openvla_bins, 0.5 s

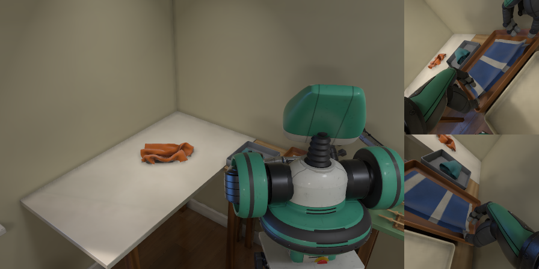R 588 106 1732, -5 83 56, -69 -43 58, 28, tips 15 25 125, 24 68 126, 6 69 126, -10 40 66, -21 39 60. L 457 197 1587, -4 83 56, 54 49 -68, 29, tips 15 -25 124, 24 -68 126, 6 -69 125, -10 -40 66, -21 -40 59. Base. Camera 1072, 0 -86 -51

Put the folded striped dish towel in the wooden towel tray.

130 122 122 128 128 128 75 128 128 128 128 128 128 128 128 128 128 128 128 128 128 128 130 122 122 128 128 128 76 128 128 128 128 128 128 128 128 128 128 128 128 128 128 128 128 128 128
